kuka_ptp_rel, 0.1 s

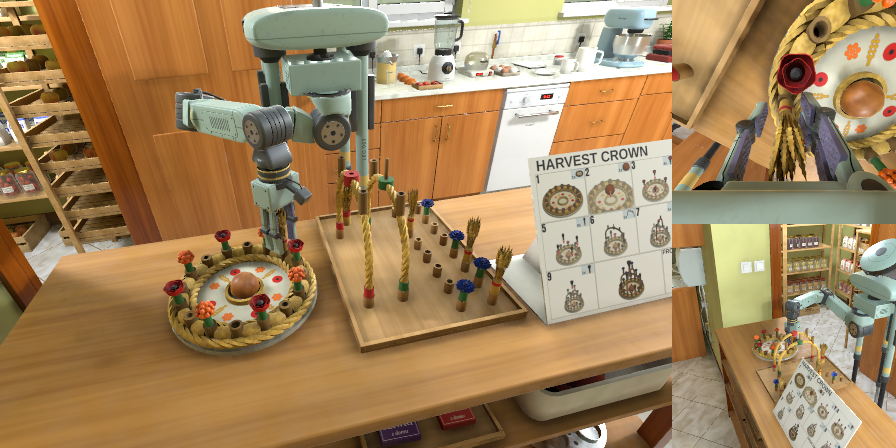R joints 89 103 -77 119 -72 95 -7, 587 -184 76, 0 0 -100, 63 -77 0, 42. Torso joints 614. Base. Camera 1245 -202 522, -82 17 -54, 23 97 -4

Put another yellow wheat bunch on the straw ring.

PTP_REL {A1 -0.06, A2 0.90, A3 1.40, A4 -0.84, A5 1.39, A6 0.98, A7 -0.25}
